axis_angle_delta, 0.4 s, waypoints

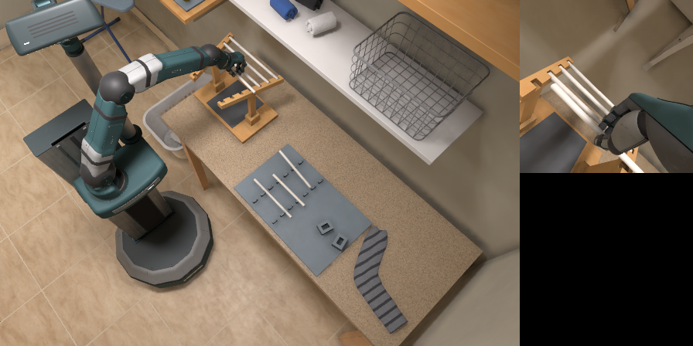R 18 648 277, -1 0 -100, -3 100 0, 8, tips 15 36 125, 21 59 125, 4 58 126. Base. Camera 863 78 1531, -32 25 -91, 66 75 -3

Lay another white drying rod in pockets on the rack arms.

position: -3.1 -0.1 -0.5; rotation: -0.06 0.07 1.00 2.1; gripper: 0.0; thumb: -0.1 0.8 -0.2; index: 0.0 -0.4 -0.2; middle: 0.0 -0.4 -0.1
